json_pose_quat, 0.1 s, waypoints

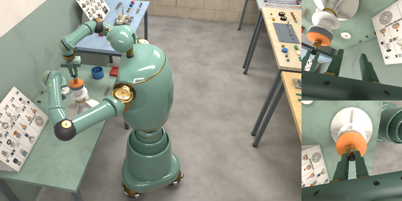R 461 2 1051, 0 0 -100, -97 -23 0, 15. L 493 162 1073, 37 -52 -77, 81 58 0, 36. Base. Camera -220 1119 1992, 13 -72 -69, -98 -19 0
{"right": {"position": [0.461, 0.002, 1.051], "rotation": [0.001, 0.785, -0.619, -0.001], "gripper": 0.015}, "left": {"position": [0.493, 0.162, 1.073], "rotation": [0.301, 0.430, 0.837, -0.155], "gripper": 0.036}, "base": [0.000, 0.000, 0.000]}

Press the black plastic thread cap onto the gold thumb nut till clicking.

{"right": {"position": [0.461, 0.001, 1.051], "rotation": [0.000, 0.781, -0.624, 0.000], "gripper": 0.000}, "left": {"position": [0.493, 0.161, 1.073], "gripper": 0.037}, "base": [0.001, 0.000, 0.000]}
